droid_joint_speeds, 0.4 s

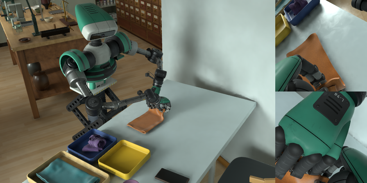R joints 62 22 -70 86 82 -53 -36, 479 93 55, 1 16 -99, 8 98 16, 3, tips 16 43 122, 22 62 127, 4 60 126, -13 52 122, -27 54 109. L joints 53 52 -60 115 83 -71 -43, 393 105 59, 2 12 -99, 8 99 12, 0, tips 17 -44 122, 22 -57 125, 4 -59 125, -13 -52 122, -28 -54 109. Torso joints 229. Base. Camera 1377 -1274 1075, -55 69 -47, 80 60 -6

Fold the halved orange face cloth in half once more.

[-0.08, 0.13, 0.08, 0.11, 0.10, 0.04, -0.11, 1.00, 0.000, 0.000, 0.000, 0.000, 0.000, 0.000, 0.000, 0.000, 0.000, 0.000, 0.000, 0.000, 0.000, 0.000, 0.000, 0.08, -0.14, -0.05, 0.02, -0.11, -0.11, 0.18, 1.00, 0.000, 0.000, 0.000, 0.000, 0.000, 0.000, 0.000, 0.000, 0.000, 0.000, 0.000, 0.000, 0.000, 0.000, 0.000, 0.000, 0.000, 0.000, 0.000]
